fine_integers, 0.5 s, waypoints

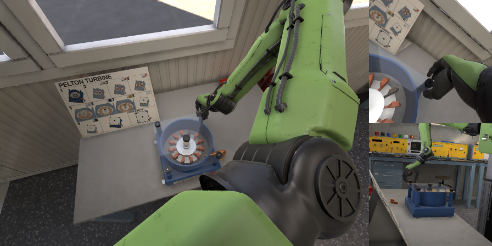R 401 -369 174, 0 0 -100, 94 -34 0, 38, tips 15 20 124, 24 74 125, 6 74 126, -10 40 66. Base. Head -37 57. Camera 106 -42 766, 43 -33 -84, -61 -80 0
40094,-36888,17449,25733,17980,45,3838,1509,2028,12438,2416,7359,12540,612,7373,12566,-983,3986,6572,0,0,0,-6507,10005

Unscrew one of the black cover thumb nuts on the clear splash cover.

40127,-36988,17415,25699,18008,54,2520,1517,2690,12439,2417,6627,12543,612,6489,12573,-982,3992,6557,-9,0,-6,-6503,10004
